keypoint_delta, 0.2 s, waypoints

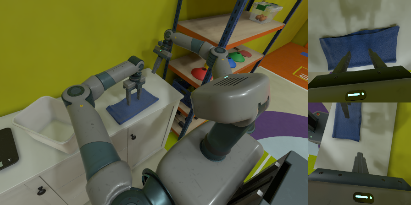R 78 630 956, -31 90 -30, -69 1 73, 0. L -40 697 713, 0 100 0, 69 0 73, 70. Camera 739, 9 70 71, 99 -13 0

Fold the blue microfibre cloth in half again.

R500500500 L501520501499499501499499501
